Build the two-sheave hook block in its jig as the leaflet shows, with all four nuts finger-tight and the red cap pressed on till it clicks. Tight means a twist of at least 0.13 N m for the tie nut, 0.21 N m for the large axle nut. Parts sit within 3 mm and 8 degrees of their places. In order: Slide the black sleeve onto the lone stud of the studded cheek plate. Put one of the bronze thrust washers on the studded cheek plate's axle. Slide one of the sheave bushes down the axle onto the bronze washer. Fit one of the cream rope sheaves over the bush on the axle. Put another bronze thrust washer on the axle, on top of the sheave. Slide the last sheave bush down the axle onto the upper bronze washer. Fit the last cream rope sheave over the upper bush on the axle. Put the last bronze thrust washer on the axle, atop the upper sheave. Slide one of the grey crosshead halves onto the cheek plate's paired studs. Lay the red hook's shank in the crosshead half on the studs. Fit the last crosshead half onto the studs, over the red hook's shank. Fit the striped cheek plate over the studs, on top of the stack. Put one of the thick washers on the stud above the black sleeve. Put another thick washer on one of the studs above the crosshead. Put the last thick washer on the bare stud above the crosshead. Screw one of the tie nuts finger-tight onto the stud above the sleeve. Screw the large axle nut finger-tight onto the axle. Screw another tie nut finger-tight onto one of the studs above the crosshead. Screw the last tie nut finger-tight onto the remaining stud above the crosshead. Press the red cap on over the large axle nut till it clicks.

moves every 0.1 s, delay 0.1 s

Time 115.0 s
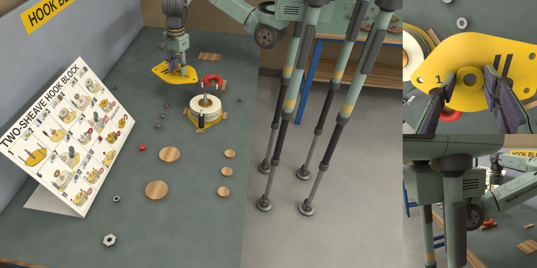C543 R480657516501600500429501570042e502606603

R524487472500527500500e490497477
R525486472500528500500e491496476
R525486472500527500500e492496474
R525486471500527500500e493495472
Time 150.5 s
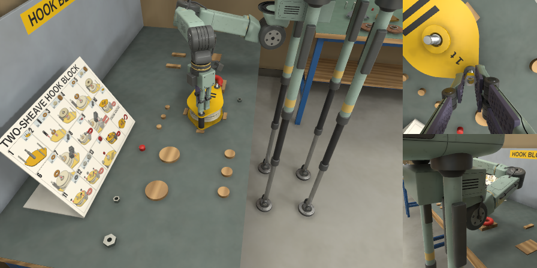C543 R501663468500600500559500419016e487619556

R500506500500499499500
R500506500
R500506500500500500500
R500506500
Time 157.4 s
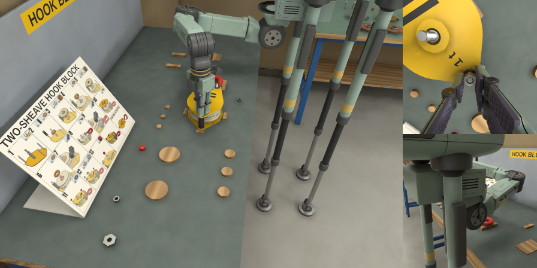C543 R501668468501600500560500420016e486623555

R500500500500550500500
R500500500500555500500
R500500500500555500500
R500500500500555500500
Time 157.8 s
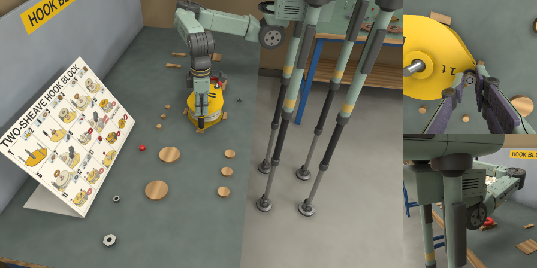C543 R501668468501600500497500400016e487619557

R500500500500556500500
R500500500500556500500
R500500500500556500500
R500500499500556500500e503492501
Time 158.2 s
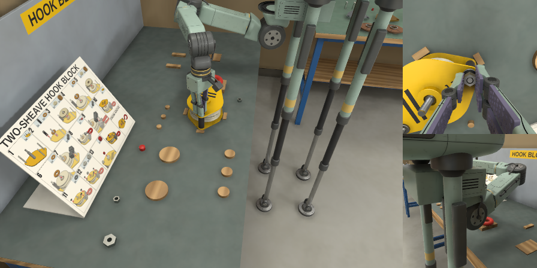C543 R501668468500600499425500433016e489613558

R500500499500556500500e500500501
R500500499500557500500
R500500499500556500500e500500499
R499500499500556500500e499503500
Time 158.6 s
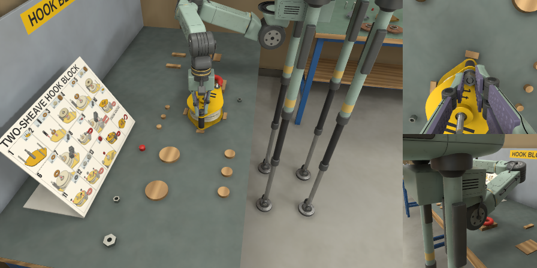C543 R501668468500600500400500509016e490610558

R499500499500556500500e500500500
R499500499500556501500e500500499
R499500500500556501500
R499500500500556500500e499503499
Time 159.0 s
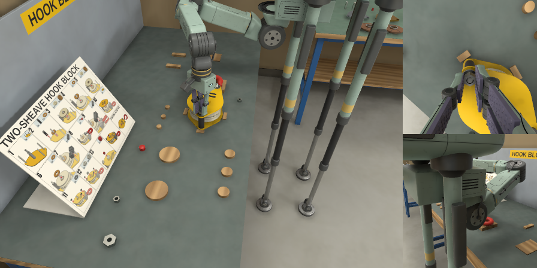C543 R501668468500600500438500579016e490610558

R499500500500556500500e499503498
R499500500500555500500e500499500
R499500500500555501500e499502499
R499500500500555501500
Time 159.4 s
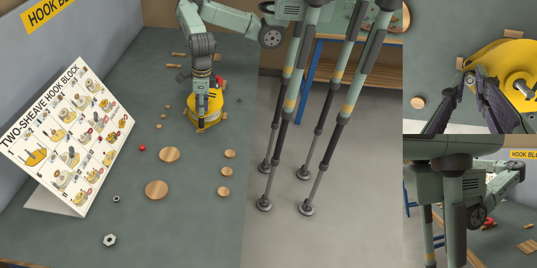C543 R501668468500600500516500599016e490610557

R499500501500553500500
R499500501500539500500
R499500501500523500515
R499500501500506500510e500501500
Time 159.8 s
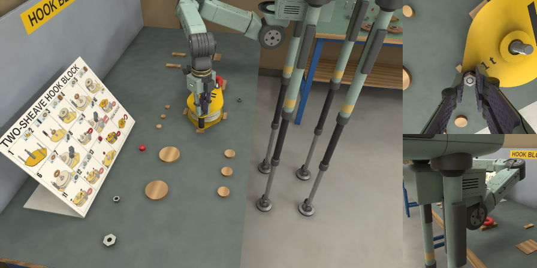C543 R501668468500600500577500564016e491607557

R499500501500493500500
R500500500500473500500
R501500500500455500500
R501500500501448500500
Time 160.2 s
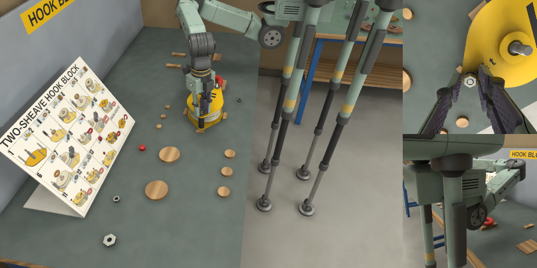C543 R501668468500600500570500572026e490609558

R500500500500447500500
R500500499500446500500e495516498
R500501500500447501500
R500500500500446500500
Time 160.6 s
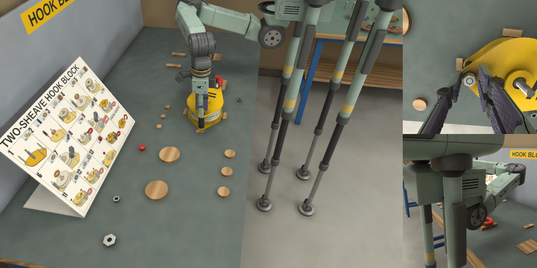C543 R501668468500600500500500600026e488615557

R500500500500447500500
R500500500500446500500
R500500500500447500500e497514497
R500500500500447500500
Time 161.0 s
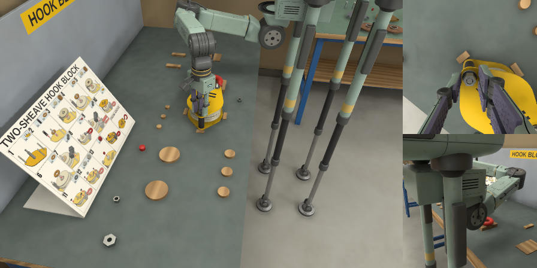C543 R501668468500600500429500570026e487620556

R500500499500447500500e501496500
R500501500500446500500
R500500500500447500500
R500500500500446500500e500500499
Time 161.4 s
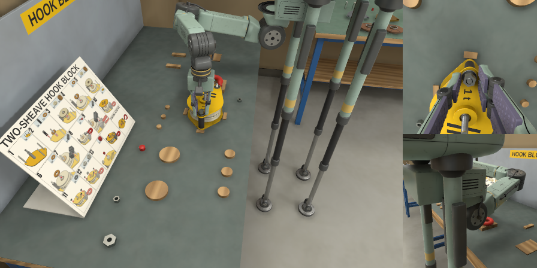C543 R501668468500600500400500500026e487622556

R500500500500445500500e501495501
R500500501500446500500
R500500500500447500500
R500500500500446500500e501496499
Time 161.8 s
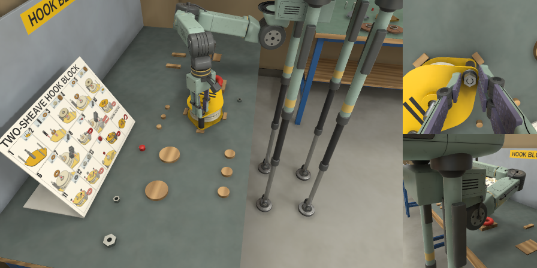C543 R501668468500600500430500429026e487622556

R500500500500446500500
R500500500500447500500
R500500500500445500500e500499500
R500500500500447500500e502491500
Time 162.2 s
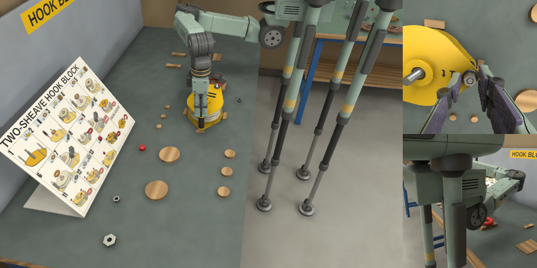C543 R501668468501600500502500400026e486623556

R500499500500447500500
R500500500500446500500
R500501500500447500485e501496499
R500501500500459500500
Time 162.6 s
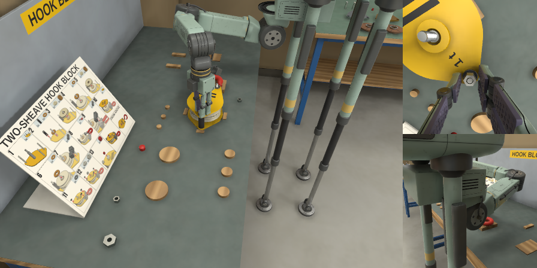C543 R501668468501600500572500431026e486623555

R500499500500471500500
R500500500500485500500
hold
hold
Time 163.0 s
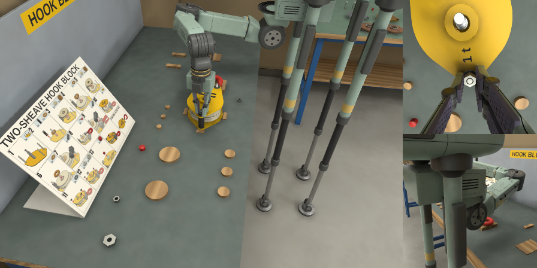C543 R501668468500600501595500469017e487622556

R500500500500500500493
hold
hold
R500500500500512500504
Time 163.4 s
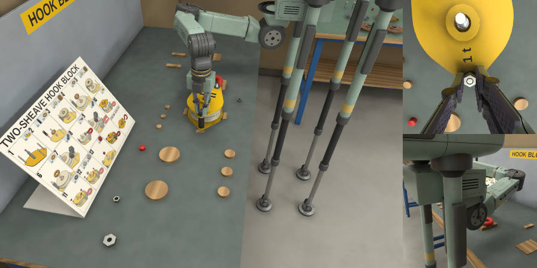C543 R501668468500600501595500469016e487622555

R500500500500525500500
R500500500500538500500e503487502
R500500500500547500500
R500500500500552500500
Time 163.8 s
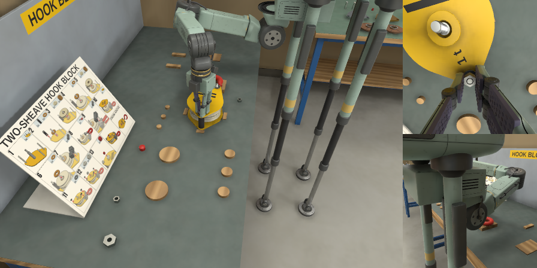C543 R501668468501600500575500434016e487619556

R500500500500553500500
R499500500500552500500
R499500500500553500500
R499500500500554500500
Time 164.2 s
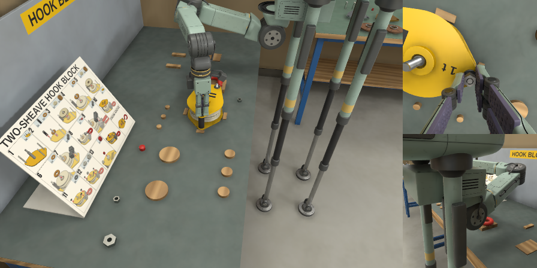C543 R501668468501600500507500400016e489614557

R500500500500554500500e501497501
R500500500500553501500e500500500
R499500500500553500500e501498500
R499500500500552500500e499502500
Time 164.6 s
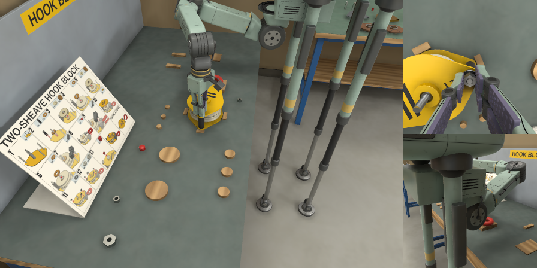C543 R501668468500600499435500424016e490611558

R499500500500553500500
R500500500500553500500e500500500
R500500500500554501500e500501499
R499500500500552500500
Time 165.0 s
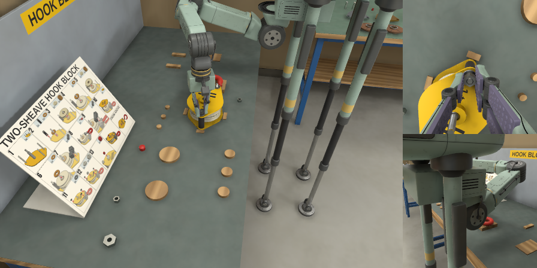C543 R501668468500600499400500492016e490610558

R499500500500553500500e499502499
R499500500500553500500
R500500500500552500500e501498499
R500500500500554500500e499503499
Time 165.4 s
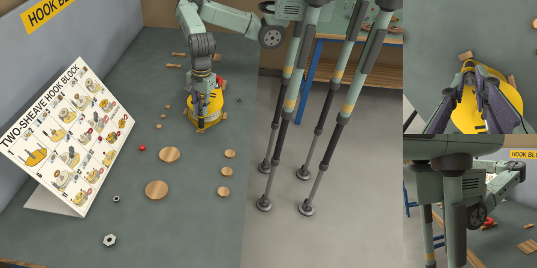C543 R501668468500600499423500564016e490611558

R500500500500553500500
R500500500500554500500e502495499
R500500500500554500500e500502499
R500500500501552500500
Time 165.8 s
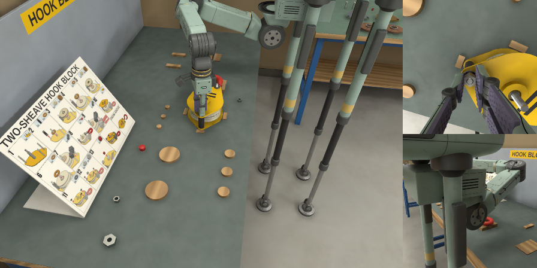C543 R501668468499600500490500599016e490610558

R500500500500553500500e500500498
R500500500500554500500e498504499
R500500500500551500500
R500500500500537500500
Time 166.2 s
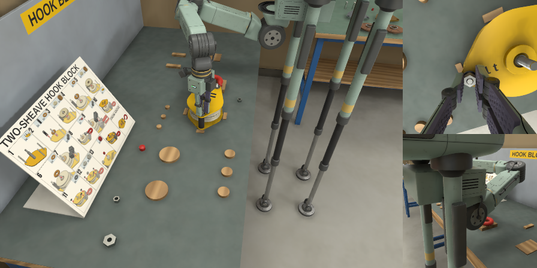C543 R501668468500600500563500578016e490611557

R500500500500521500514
R500500500500506500510
R500500500500492500500
R500500500500473500500
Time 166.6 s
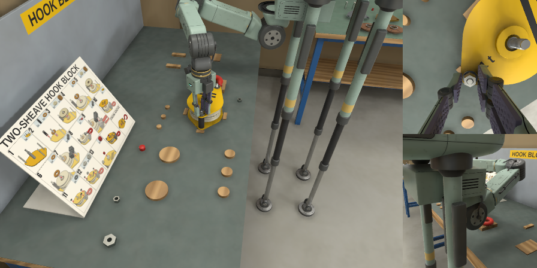C543 R501668468500600501580500560026e491608557

R500500500500456500500
R500500500500448500500e494518499
R500500500500446500500
R500500500500447500500
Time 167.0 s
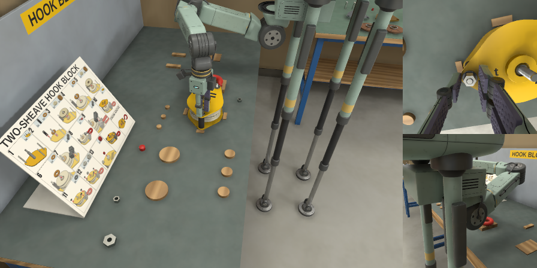C543 R501668468500600500538500592027e489613557

R500500500500446500500
R500500500500446500500
R500500500500447500500
R500500499500447500500
